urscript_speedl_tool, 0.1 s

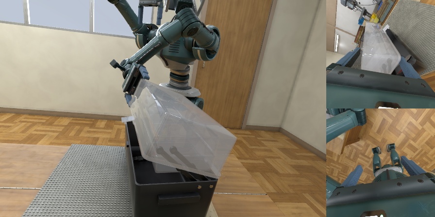R -80 -103 1052, 0 100 0, -77 0 63, 110. L -69 161 694, 33 27 -90, -37 92 14, 110. Camera 401, 3 29 96, 99 -11 0

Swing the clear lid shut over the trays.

speedl(in_tool([0.000, 0.000, 0.000, 0.00, 0.00, 0.00]), a=5) # right
rq_move(0) # right
speedl(in_tool([0.005, 0.027, 0.008, -0.03, 0.02, 0.15]), a=5) # left
rq_move(0) # left
